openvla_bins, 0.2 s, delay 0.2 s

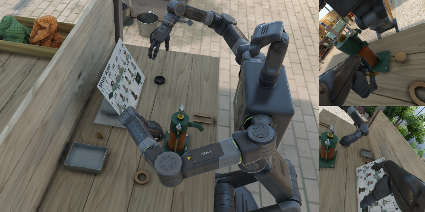R 2 -260 1519, -11 75 66, -64 45 -62, 96, tips 15 -12 123, 24 103 125, 7 106 125, -10 40 66, -21 39 60. L -26 168 1415, -4 70 71, -93 23 -28, 5, tips 17 -33 106, 18 -61 107, 6 -45 63, -10 -42 56, -22 -42 51. Base. Camera 2000, 6 -70 -71

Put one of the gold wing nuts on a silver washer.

128 128 128 128 128 128 255 128 128 128 128 128 128 128 128 128 128 128 128 128 128 128 139 106 103 129 114 113 0 128 128 128 128 128 128 128 128 128 128 128 128 128 128 128 128 128 128
